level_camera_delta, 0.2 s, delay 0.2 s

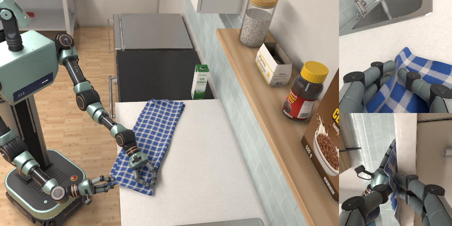R -147 1285 901, 95 -17 25, 17 99 4, 0, tips 0 -9 146, 12 6 148, -12 6 148. L 24 1266 891, 54 43 -73, -84 40 -38, 5, tips 0 12 145, 12 -8 147, -12 -12 147. Camera 2194, 6 68 73, 100 -9 0

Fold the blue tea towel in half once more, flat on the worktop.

R500500500t500520490i500484493m500484493 L500498500500500500495t500492500i500508500m500508500
